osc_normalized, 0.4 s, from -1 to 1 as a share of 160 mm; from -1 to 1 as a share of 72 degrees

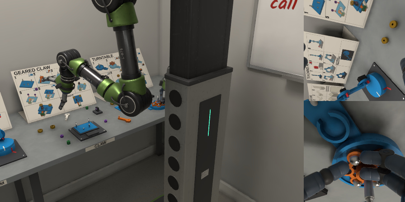R 412 -296 26, 18 19 -97, -87 49 -7, 12, tips 0 -15 129, 12 15 131, -12 13 130. L 464 341 232, 80 21 -56, -54 -14 -83, 126, tips 0 75 145, 12 -74 147, -12 -74 147. Base. Camera -733 751 692, 70 -59 -39, -65 -76 -1

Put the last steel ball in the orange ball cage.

[0.003, -0.043, 0.072, -0.008, 0.000, -0.015, 0.79, 0.000, 0.000, 0.000, 0.000, 0.000, 0.000, 0.000, 0.000, 0.000, 0.000, 0.000, 0.000, 0.000, 0.000, 0.000, -1.00, 0.000, 0.000, 0.000, 0.000, 0.000, 0.000, 0.000, 0.000, 0.000, 0.000, 0.000, 0.000]
